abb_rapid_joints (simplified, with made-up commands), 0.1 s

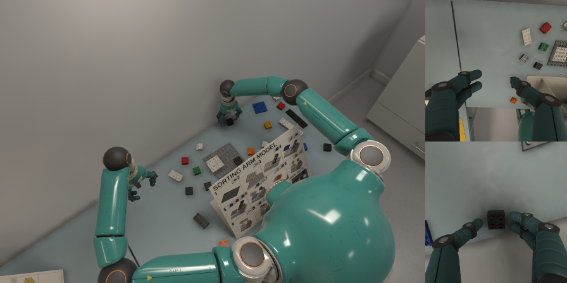R joints 109 31 -117 47 -54 64 135, 635 -146 828, 0 0 -100, 28 96 1, 45, tips 0 -32 145, 12 31 146, -12 31 146. L joints 101 89 -67 99 -74 99 -55, 464 365 1064, 0 0 -100, -1 -100 0, 49, tips 0 34 145, 12 -32 146, -12 -32 146. Torso joints 449. Base. Camera 4 304 1932, 46 -24 -86, -59 -80 -9
T_ROB_R: MoveAbsJ [108.8,31.1,-117.0,47.0,-53.9,64.4,134.7], v10, fine, tool0;
T_ROB_R: g_MoveTo 45.3;
T_ROB_R: Set_thumb [0.0,-31.6,145.1];
T_ROB_R: Set_index [11.5,30.8,146.1];
T_ROB_R: Set_middle [-11.5,30.8,146.3];
T_ROB_L: MoveAbsJ [101.1,89.2,-67.4,99.0,-74.4,99.0,-55.3], v10, fine, tool0;
T_ROB_L: g_MoveTo 49.0;
T_ROB_L: Set_thumb [0.0,33.7,145.3];
T_ROB_L: Set_index [11.5,-32.4,146.2];
T_ROB_L: Set_middle [-11.5,-32.4,146.2];
Set_torso [449.3];
Set_base [0.0,0.0,0.0];

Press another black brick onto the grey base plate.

T_ROB_R: MoveAbsJ [108.5,30.9,-117.0,46.8,-54.0,64.3,134.6], v30, fine, tool0;
T_ROB_R: g_MoveTo 45.0;
T_ROB_R: Set_thumb [0.0,-31.7,145.0];
T_ROB_R: Set_index [11.5,30.1,146.0];
T_ROB_R: Set_middle [-11.5,30.4,146.3];
T_ROB_L: g_MoveTo 49.6;
T_ROB_L: Set_thumb [0.0,34.0,145.3];
T_ROB_L: Set_index [11.5,-32.7,146.3];
T_ROB_L: Set_middle [-11.5,-32.7,146.3];
